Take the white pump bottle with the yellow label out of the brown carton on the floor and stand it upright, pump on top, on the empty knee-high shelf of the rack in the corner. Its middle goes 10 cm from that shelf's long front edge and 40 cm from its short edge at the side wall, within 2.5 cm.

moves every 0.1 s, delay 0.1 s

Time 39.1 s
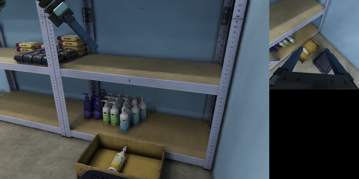C523 R467527404556579524543497410080e366495422

hold
R501501506500499499500
R504502516500499496500
R506503527501498493500
R508504537501497492500
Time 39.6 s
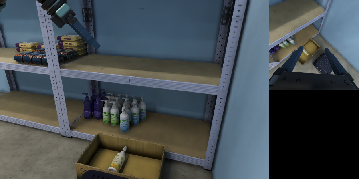C523 R468528408559576525544495410080e364495423

R509505542501496491500
R510505543501496490500
R509504542501496489500
R508504540501496490500
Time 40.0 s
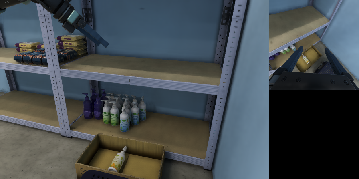C523 R472530427568567530548490413080e357494426

R507503534501497492500
R506502525501498494500
R503501515
R500501506500499499500
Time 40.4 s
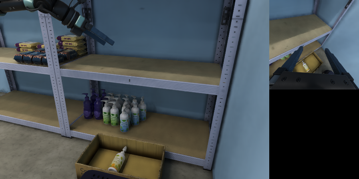C523 R475531440573559534550486415080e354493427

hold
R500500500
hold
R500501500
R500503499e500503504
R500507499e500507504
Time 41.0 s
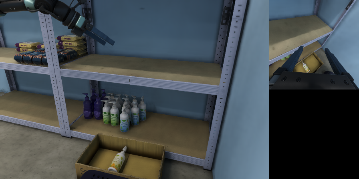C523 R475531441573559534551485415080e353493427

R500510500e500510501
R500512501e499513500
R500516500e500517500
R500519500e500520500
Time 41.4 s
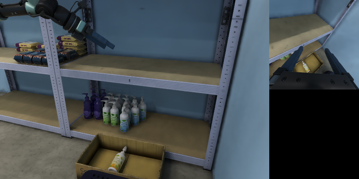C523 R475536441573559534551486415080e353497428

R500522500e500521500
R500524500e500521500
R500525500e500521500
R500523500e500521500
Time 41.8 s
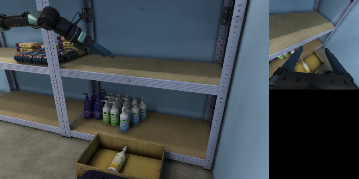C523 R475546441573559534551486415080e353506428

R500523500e500521500
R500521500e500521500
R500520500e500521500
R500520500e500521500
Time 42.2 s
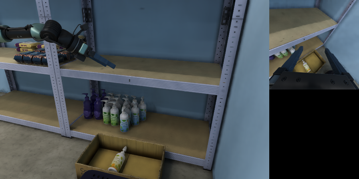C523 R475556441573559534551485415080e354515428

R500521500e500521500
R500522500e500521500
R500521500e500521500
R500520500e500521500
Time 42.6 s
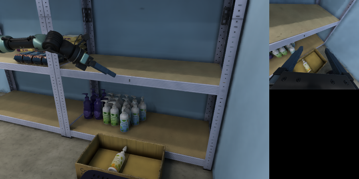C523 R475565441573559534551485415080e354524428

R500520500e500521500
R500521500e500521500
R500521500e500521500
R500522500e500521500
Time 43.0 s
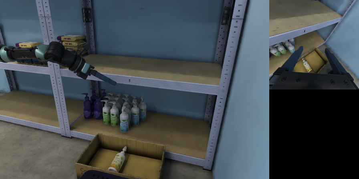C523 R475574441573559534551485415080e354534428

R500521500e500521500
R500520500e500521500
R500520500e500520500
R500521500e500520500
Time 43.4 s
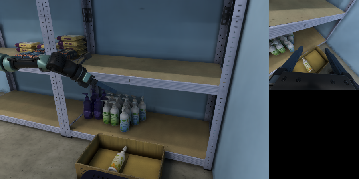C523 R475585441573559534551485415080e354545428

R500520500e500520500
R500519500e499520500
R500520500e499520500
R500520500e500520500
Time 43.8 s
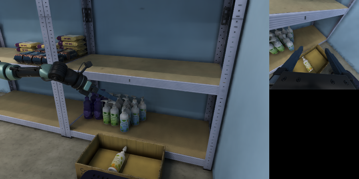C523 R475592441573559534551485415080e354552428

R500520500e500520500
R500519500e500520500
R500520500e500520500
R500520500e500520500
